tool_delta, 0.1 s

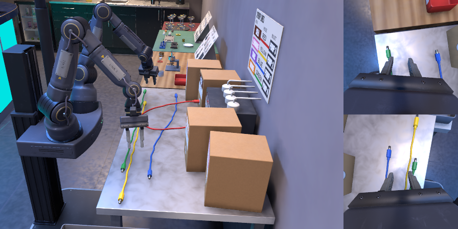R -123 689 1048, 9 91 -41, -98 0 -21, 41. L -104 689 1757, 11 90 41, 97 0 -26, 41. Base. Camera 779, 2 46 89, 100 -4 0

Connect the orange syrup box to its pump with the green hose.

R514531515493500514500 L507471512507500486500
